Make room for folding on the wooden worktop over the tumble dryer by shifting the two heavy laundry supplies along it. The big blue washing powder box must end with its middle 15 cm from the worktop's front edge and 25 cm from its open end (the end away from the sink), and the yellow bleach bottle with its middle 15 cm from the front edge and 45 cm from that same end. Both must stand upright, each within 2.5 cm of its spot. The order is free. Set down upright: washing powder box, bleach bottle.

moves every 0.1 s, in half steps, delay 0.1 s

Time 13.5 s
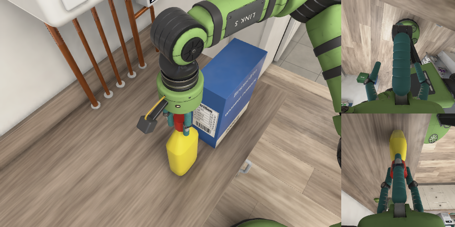C556 R499607321500600500599500487035e562553354 L500586235500600500490500599102e525556176

hold
hold
R500502500501500498535
hold
hold
hold
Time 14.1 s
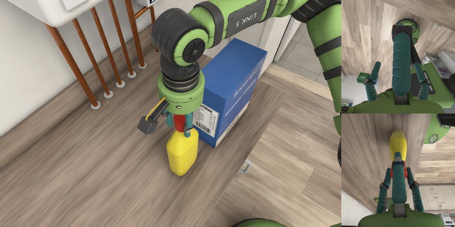C556 R500607321500600500599500487052e562553354 L501586235500600500490500599102e525556176

R500498500
R500478500
R503454499
R505424496
R513406489
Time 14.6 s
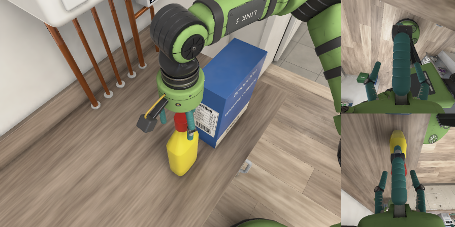C556 R500604321500600500599500487070e562552353 L501586235500600500490500599102e525556176

R525404478
R538412469
R538434469
R532454475
R518476485
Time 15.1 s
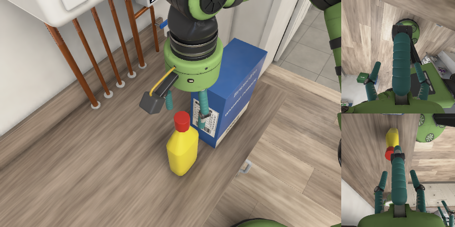C556 R505585317500600501599500487070e566544349 L501586235500600500490500599102e525556176

hold
hold
hold
hold
hold
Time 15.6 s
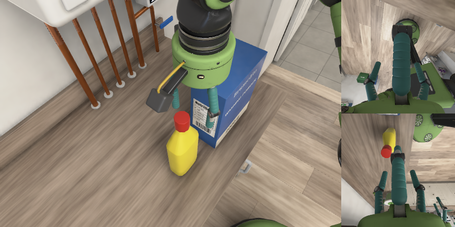C556 R508582315500600500599500487070e567542348 L501586235500600500490500599102e525556176

hold
hold
R496502502
hold
hold
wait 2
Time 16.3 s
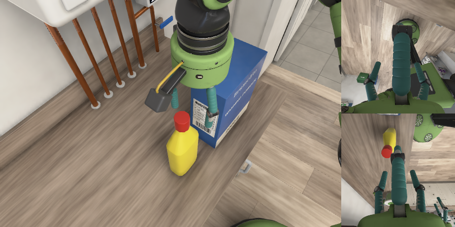C556 R507582315500600500599500487070e566542348 L501586235500600500490500599102e525556176

hold
hold
hold
hold
hold
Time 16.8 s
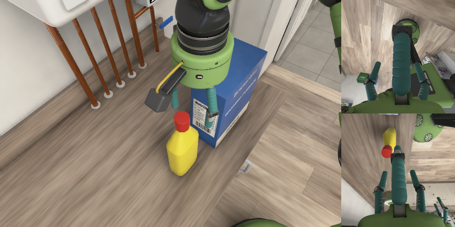C556 R507582315500600500599500487070e566542348 L501586235500600500490500599102e525556176

hold
hold
hold
hold
hold
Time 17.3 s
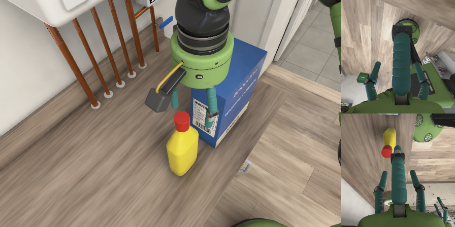C556 R507582315500600500599500487070e566542348 L501586235500600500490500599102e525556176

done
